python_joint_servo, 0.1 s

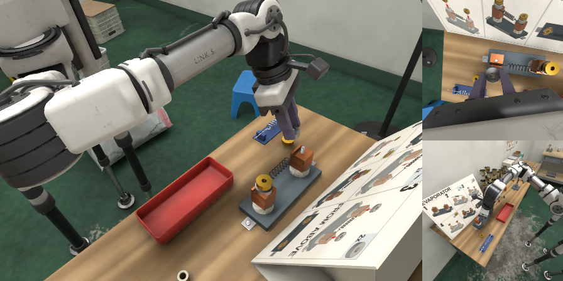R joints 31 108 -83 112 90 -83 72, 708 219 124, 33 7 -94, 19 -98 -1, 30. Torso joints 531. Camera 870 -199 527, -48 53 -70, 80 60 -10
arm.servo_j([0.548, 1.876, -1.443, 1.955, 1.578, -1.453, 1.258])
arm.gripper.move(0.030)
torso.move(0.531)

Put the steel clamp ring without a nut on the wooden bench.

arm.servo_j([0.548, 1.875, -1.453, 2.058, 1.562, -1.445, 1.362])
arm.gripper.move(0.018)
